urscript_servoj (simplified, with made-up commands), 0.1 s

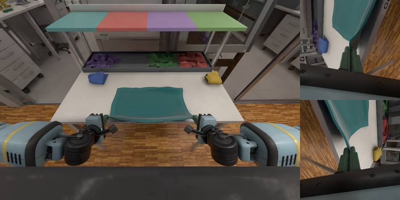R joints 95 57 -114 141 -4 -83 14, 432 -223 871, 82 0 -57, 57 -1 82, 2. L joints 96 55 -115 140 -3 -84 15, 434 216 872, 82 0 -58, -58 0 -82, 3. Torso joints 433. Base. Head 0 52. Camera 175 0 1337, 62 0 -78, 0 -100 0
right: servoj([1.6574, 0.9862, -1.9913, 2.4532, -0.0705, -1.4433, 0.2424])
right: rq_move(249)
left: servoj([1.6833, 0.9533, -2.0114, 2.4497, -0.0527, -1.4631, 0.2555])
left: rq_move(249)
set_torso([0.433])
set_base([0.000, 0.000, 0.0000])
set_head([-0.0012, 0.8992])

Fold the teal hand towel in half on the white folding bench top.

right: servoj([1.6536, 0.9855, -1.9927, 2.4557, -0.0750, -1.4476, 0.2437])
right: rq_move(253)
left: servoj([1.6779, 0.9520, -2.0145, 2.4497, -0.0621, -1.4674, 0.2575])
left: rq_move(254)
set_head([-0.0005, 0.8976])
